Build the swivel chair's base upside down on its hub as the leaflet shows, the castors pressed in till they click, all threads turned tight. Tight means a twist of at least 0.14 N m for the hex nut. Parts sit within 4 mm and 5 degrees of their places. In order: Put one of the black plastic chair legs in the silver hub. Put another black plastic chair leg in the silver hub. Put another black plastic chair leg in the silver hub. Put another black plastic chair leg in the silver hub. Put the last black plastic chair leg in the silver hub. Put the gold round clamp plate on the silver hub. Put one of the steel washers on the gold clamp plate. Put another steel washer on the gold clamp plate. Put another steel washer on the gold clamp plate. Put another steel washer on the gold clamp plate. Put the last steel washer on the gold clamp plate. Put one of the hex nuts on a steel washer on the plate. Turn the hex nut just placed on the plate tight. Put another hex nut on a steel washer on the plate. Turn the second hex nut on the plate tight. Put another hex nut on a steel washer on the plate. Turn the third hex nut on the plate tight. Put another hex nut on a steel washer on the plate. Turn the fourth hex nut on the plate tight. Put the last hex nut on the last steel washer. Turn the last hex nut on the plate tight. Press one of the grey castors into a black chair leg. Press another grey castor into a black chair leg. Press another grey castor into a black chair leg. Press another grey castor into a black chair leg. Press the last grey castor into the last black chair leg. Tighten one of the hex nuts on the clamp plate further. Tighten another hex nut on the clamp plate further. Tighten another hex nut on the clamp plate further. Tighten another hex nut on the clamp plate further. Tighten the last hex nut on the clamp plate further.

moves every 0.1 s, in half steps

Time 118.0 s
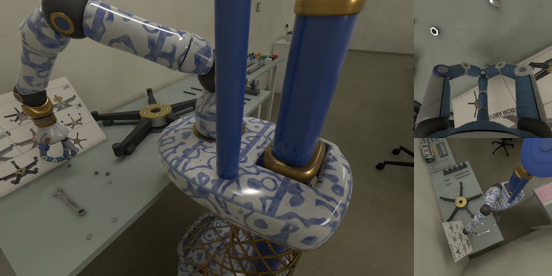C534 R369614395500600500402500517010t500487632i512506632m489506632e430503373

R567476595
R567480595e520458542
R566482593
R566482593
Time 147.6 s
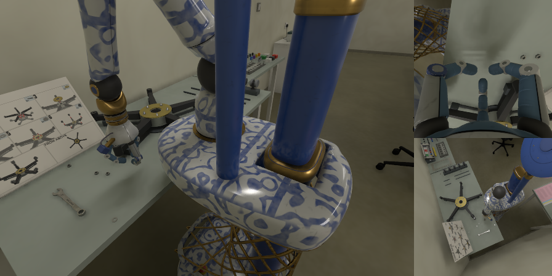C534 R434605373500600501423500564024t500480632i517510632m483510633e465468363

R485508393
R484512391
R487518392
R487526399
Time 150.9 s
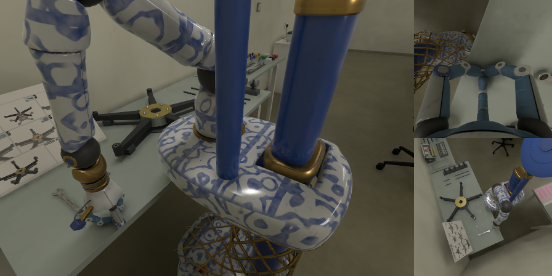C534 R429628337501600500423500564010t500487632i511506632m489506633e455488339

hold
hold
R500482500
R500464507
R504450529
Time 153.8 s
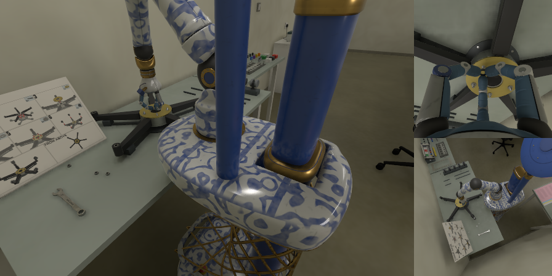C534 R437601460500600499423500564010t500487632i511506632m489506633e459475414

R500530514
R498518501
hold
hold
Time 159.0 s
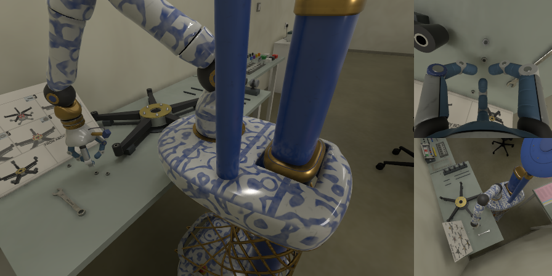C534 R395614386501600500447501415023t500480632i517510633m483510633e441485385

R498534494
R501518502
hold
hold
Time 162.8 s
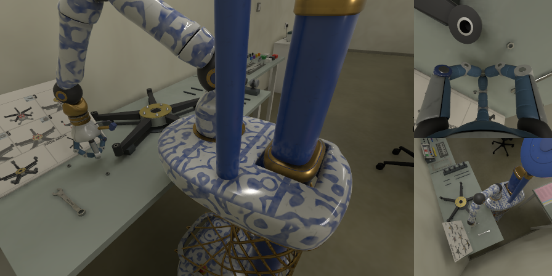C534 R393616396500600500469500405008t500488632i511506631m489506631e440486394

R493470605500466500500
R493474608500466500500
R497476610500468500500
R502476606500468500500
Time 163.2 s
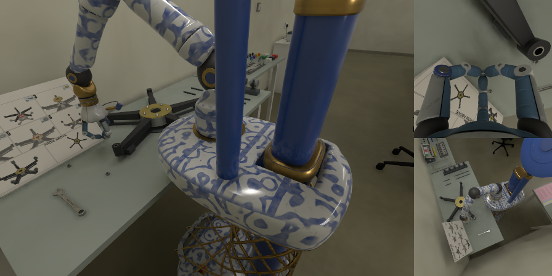C534 R392610422500600500496500400008t500488632i511506631m489506631e445486409

R510476608500468500500
R516478606502468499500
R525478605502466499500e531502551
R533478602500466500500e535500549
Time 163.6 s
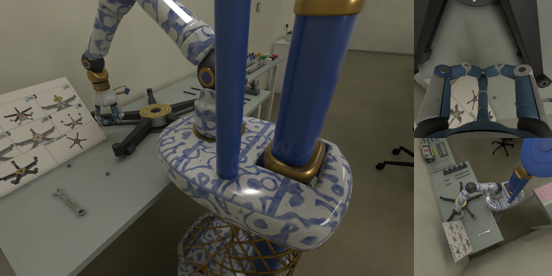C534 R396605444500600500520500402008t500488632i510506631m489506631e451486422

R540476599500468500500
R547476597500468500500
R553478595500466500500
R557480592502466499500
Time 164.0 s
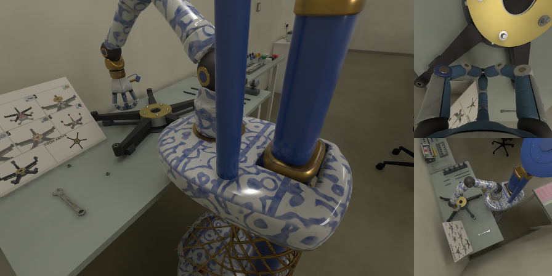C534 R405601462500600500540500409008t500488632i510506631m489506631e461486433

R559484590502468499500
R560492588500468500500
R551508576500470500500
R540522560500476500500
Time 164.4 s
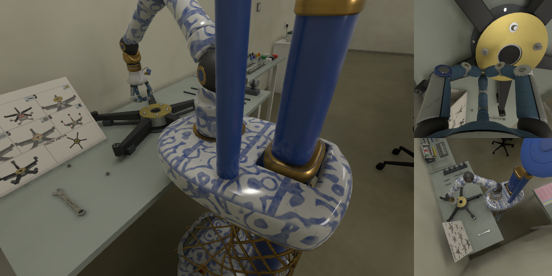C534 R418600482500600500562500422008t500488632i510506631m489506631e470488442

R521530534502484499500t500503497i496497498m504498498e518528532
R508530514e509524523
R501520502e500512510
R499506498500500500500
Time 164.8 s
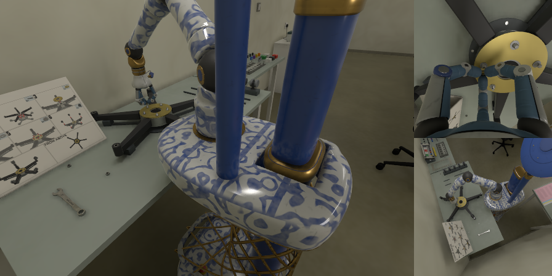C534 R420605485500600500566500425008t500488631i510506632m490506632e473493447

hold
hold
R500500500
R501504502
R504506502
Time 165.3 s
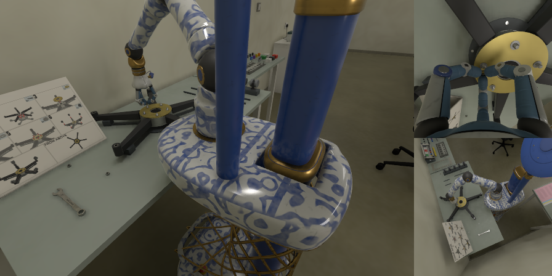C534 R420605485500600500566500425008t500488631i510506632m490506632e472493447

R503506500
R502504499
R500504500
R501506502
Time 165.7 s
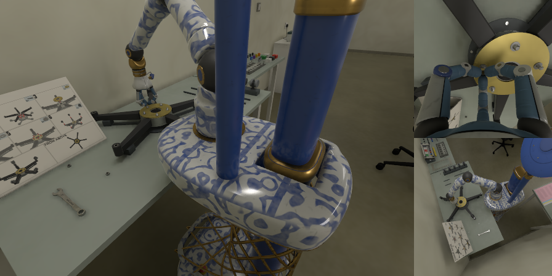C534 R420607485500600500566500425008t500488631i510506632m490506632e472493447

R500506500
R500506500
R500508500
R500510500
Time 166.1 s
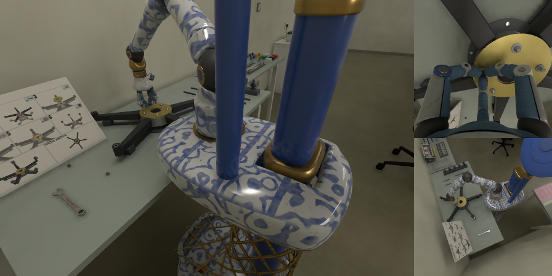C534 R420608485500600500566500425008t500488631i511506632m490506632e472494448

R500500500
hold
hold
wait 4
R500502500t500505498i493495495m506496496
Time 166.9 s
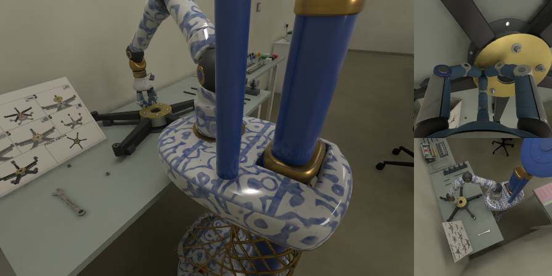C534 R420608485500600500566500425008t500488631i511506632m490506632e472494448

R500504500500508500500t500507497i490494493m509495494
R500506500500546500500
R500504500501588502500t500507496i490494492m509494494
R500504500501610502500
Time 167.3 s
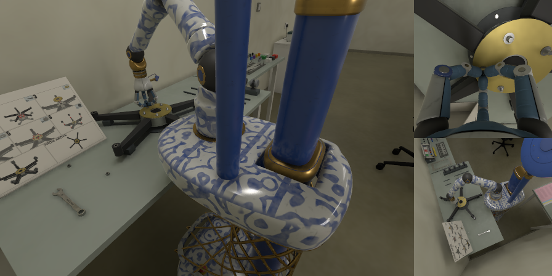C534 R420608485500600500530501405007t500489632i511506632m490506632e470493446

R500504500500616500500
R500504500500616500500
R500504500500616500500
R500504500500616500500
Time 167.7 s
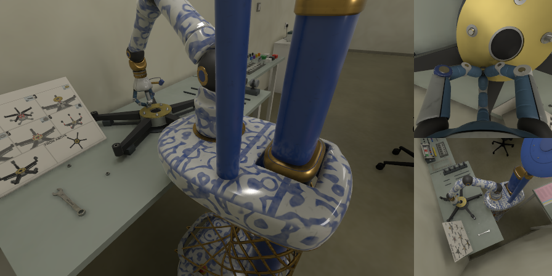C534 R420608485500600500449500414007t500489632i511506632m490506632e465492442

R500504500500616500500
R500504500500616500500
R500502500500616500500
R500502500501616502500
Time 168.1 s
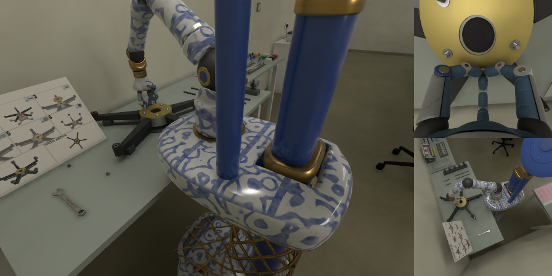C534 R420608485500600500402500479007t500489632i511506632m490506632e459492437

R498502501501616502500e466504473
R498502501500616500500
R498502501500616500500
R498502501501616502500
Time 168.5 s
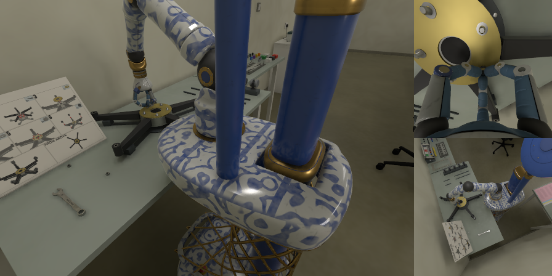C534 R420608485500600500419500558007t500488632i511505632m490506632e453493432

R498502501501616502500
R498502501500616500500
R500502503500616500500
R500502503501616502500
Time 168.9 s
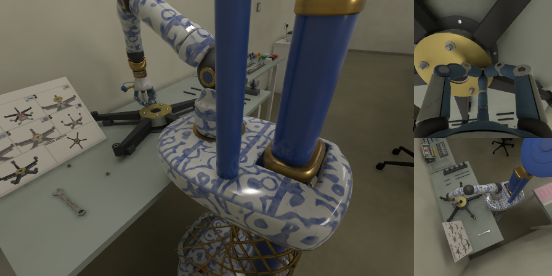C534 R420608485500600500489500599007t500488632i511505632m490506632e447495427

R498502501501616502500
R498500501501618502500
R498500501501616502500e470520472
R500500503501616502500
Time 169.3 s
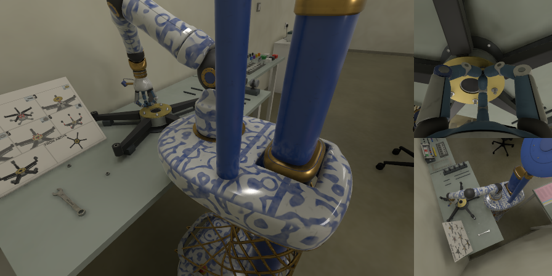C534 R420609485500600500566500575007t500488632i510505632m490506632e442498422

R500500503500616500500
R500500503500616500500
R498500501500616500500
R498500501503616500500
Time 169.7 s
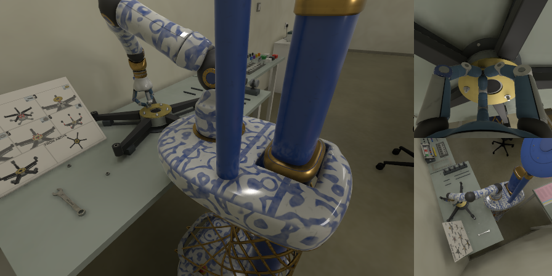C534 R420609485500600499599500511007t500488632i510505632m490506632e438502418

R498500501503616500500
R500500503501616502500
R500500503500614500500
R500500503500614500500e480528482
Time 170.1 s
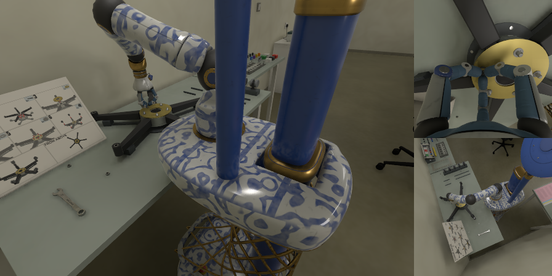C534 R420609485500600500568500427007t500489632i510506632m490506632e434506414

R498500501501608502500t500505496i493495494m507495494
R498498501501574502500t500502499i497498498m503498498
R498498501500526500500t500499500i501500500m499500500
R500500503500466500500t500498500i501501500m499501500
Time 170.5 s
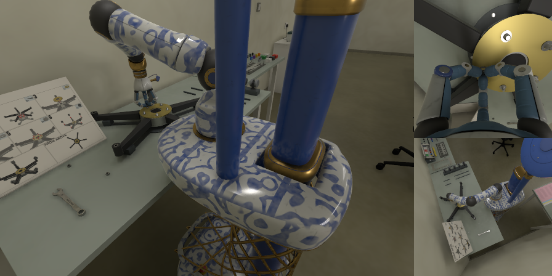C534 R420609485500600500535500406008t500489632i511506632m489506632e432509412

R500500503500418500500t500497500i502501500m498501500
R500500500499394498500t500497500i502501500m497501500e513484511
R500500500500390497500t500496500i504502500m496502500
R500500500502390499500i503502500
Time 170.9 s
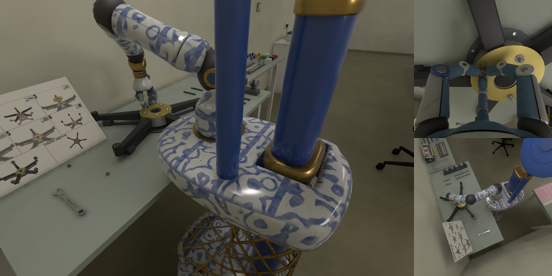C534 R420609485500600500589500455016t500484632i514508632m486508633e434506415

R502500499500390500500t500497500
R502498499499390498500
R500498500499392498500
R500500500499392498500e516484516
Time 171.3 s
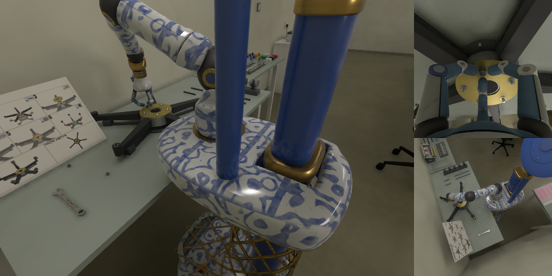C534 R420609485500600500595500532019t500482632i515509632m484509633e438501418

R500500500500390500500
R500500500500390500500
R500500500500390500500
R502500499499392498500
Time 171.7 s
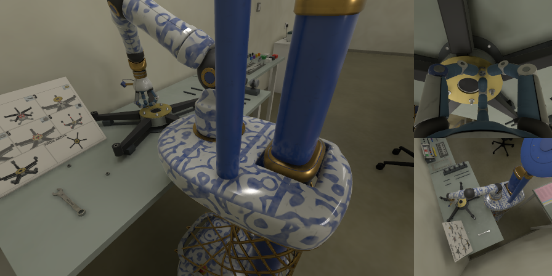C534 R420609485500600500543500590019t500482632i515509632m484509633e442498422

R502500499499392498500
R500498500499390498500
R500500500499390498500e521490519
R500500500500390500500
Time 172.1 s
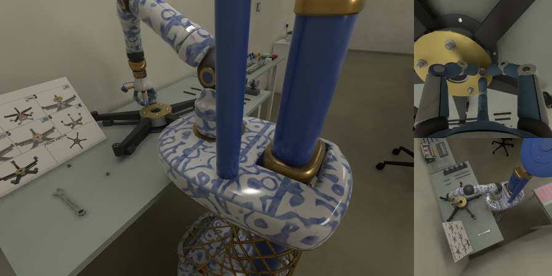C534 R420609485500600500465500594019t500482632i515509632m484509633e447495427

R500500500500392500500
R500500500499392498500
R500500500499392498500
R500500500499390498500
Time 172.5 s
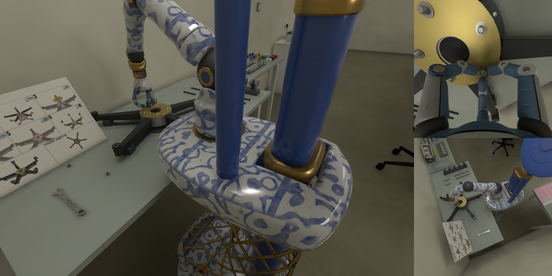C534 R420609485500600500409500541019t500482632i515509632m484509633e453493432

R502498499499390498500
R500500500499392498500e523498518
R500500500500392500500
R500500500498390501500
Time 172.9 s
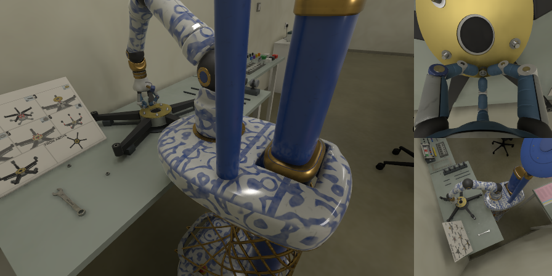C534 R420609485500600501407500463019t500482632i515509632m484509633e458492436

R500498500499390498500
R500500500499392498500
R499500498500392500500
R502500499500392500500
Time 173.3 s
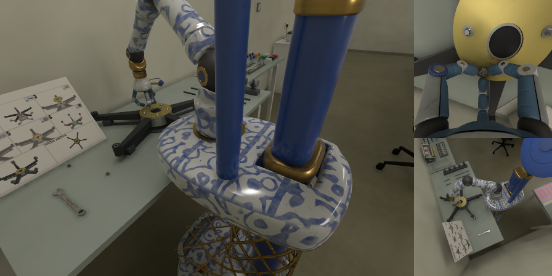C534 R420609485500600500461500408019t500482632i515509632m484509633e464492441

R502500499499390498500e521504519
R500502500499390498500
R500502500500390500500
R500500500500392500500
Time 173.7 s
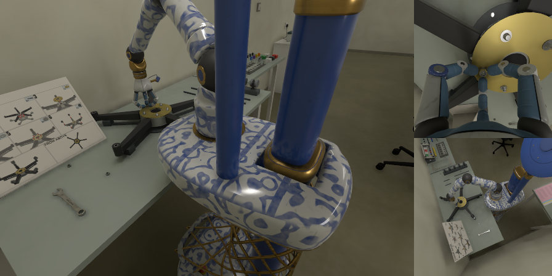C534 R420609485500600500539500408019t500482632i515509632m484509633e469494445

R499498498500398500500
R500500500500436500500
R502500499500476500500
hold
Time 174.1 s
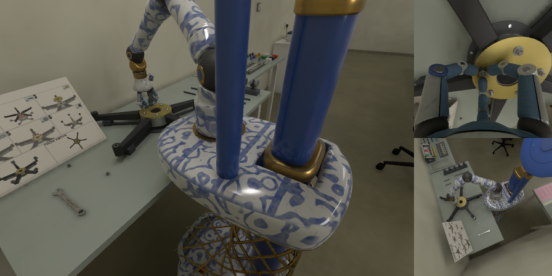C534 R420609485500600501571500430019t500482632i515509632m484509633e472495448

hold
R500504500t500503500i498499500m503499500e506508508
R500506500500508500500t500505500i496498500m505498500e509512513
R501504502500544500500t500505500e501506504
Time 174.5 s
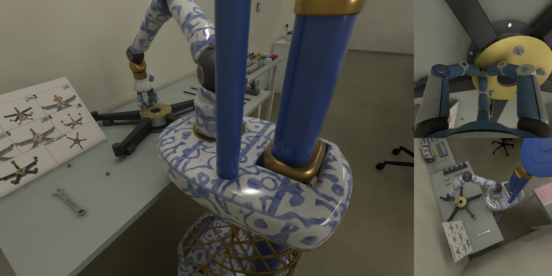C534 R420609485500600500567500426014t500485632i513508632m487508633e474496449

R500500500500584500500t500504500i496498500m505497499
R500498500500604500500t500499500i499500500m501499499
R500498500501608502500t500508494i488493491m512493490
R500500500501610502500t500517486i478487478m522487478
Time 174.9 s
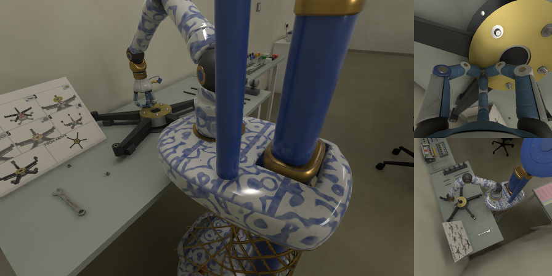C534 R420610485500600500499500400008t500488631i511506632m490506632e470494447

R500500500501610502500t500522481i472484468m527484468
R498498501500608500500i474485470
R498498501500608500500m528485469
R498498501500608500500i474484470
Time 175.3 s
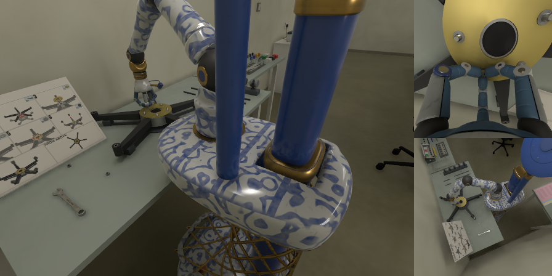C534 R420610485500600500435500424008t500488631i510506631m489506631e465493442

R500496500501608502500
R500496500501610502500m528485468
R501496502500610500500
R500496503500608500500
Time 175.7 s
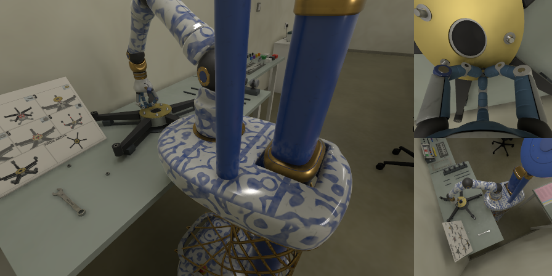C534 R420610485500600500400500503007t500488631i510506632m490506632e459493438

R498496501501608502500
R500496500501608502500
R501496502500608500500
R501496502500610500500e468506471
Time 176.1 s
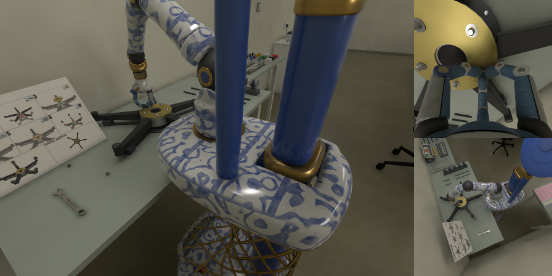C534 R420610485500600500425500566007t500488632i510506632m490506632e454493433

R501496502501610502500
R498496501503608500500
R498496501500608500500
R500496503500608500500
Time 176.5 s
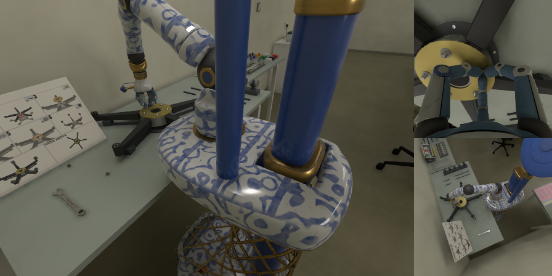C534 R420610485500600500495500600007t500488632i510506632m490505632e448495428

R500496503501608502500
R500494503503608500500
R500494503503608500500
R498494501500608500500
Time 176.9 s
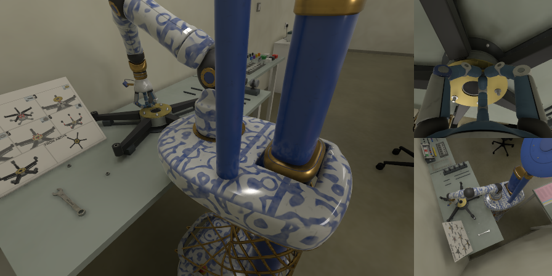C534 R420610485500600500574500567007t500488632i510506632m490505632e443498424

R500494503501610502500
R500494503501610502500
R500494503500608500500
R500494503500608500500
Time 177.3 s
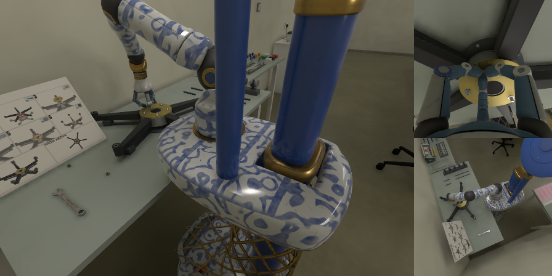C534 R420610485500600500600500504007t500489632i510506632m490506632e439501420

R500494503502610499500
R500494503503610500500i474484469m529486467e478522476
R500494503501608502500e474530474
R500494503501608502500
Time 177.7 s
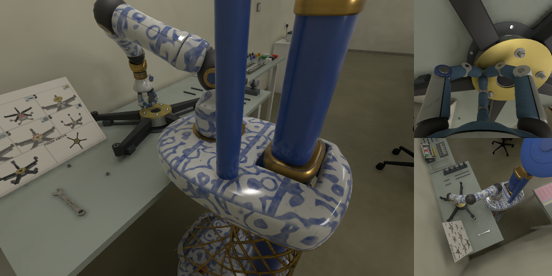C534 R420610485500600500566500425007t500489632i510507632m490506632e434506415

R500494503500602500500t500516486i478486477m524488476
R500492503500568500500t500506496i491494494m510495494
R500494503500524500500t500499500i500499500m500499500
R501496502500466500500t500498500i501500499m499500499
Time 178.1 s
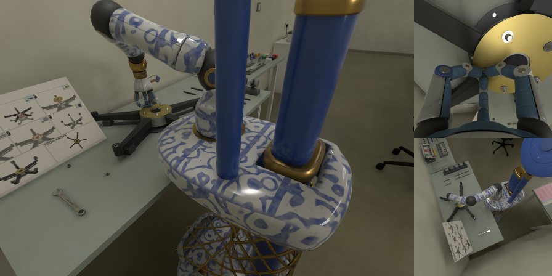C534 R420609485500600500534501406008t500490631i511508634m490507633e432509413

R501500502499418498500t500496501i501500499m498500500
R503502500500394497500t500496501i502501499m497501500
R502500499500390497500t500494501i504502500m496503500e514482512
R502502499499390498500i504502500m496503499
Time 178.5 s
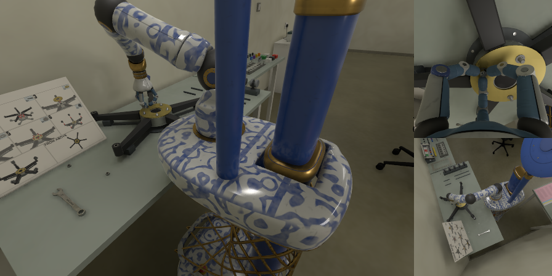C534 R420609485501600500589500454016t500484632i514509632m486508633e435505416

R500500500499390498500i503501500
R502500499500390500500i501500500m499500500
R502498499500390500500e518480514
R502500499499390498500
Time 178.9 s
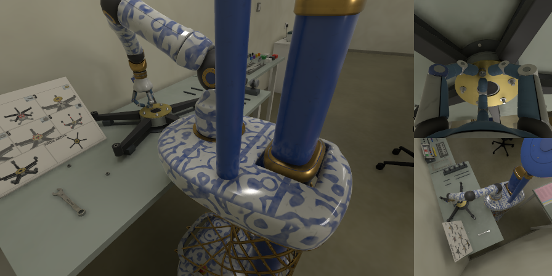C534 R420609485500600500595500532020t500482633i515510633m484509632e439501419

R500500500499390498500
R501500502499392498500
R500498500500392500500
R500500500500390500500
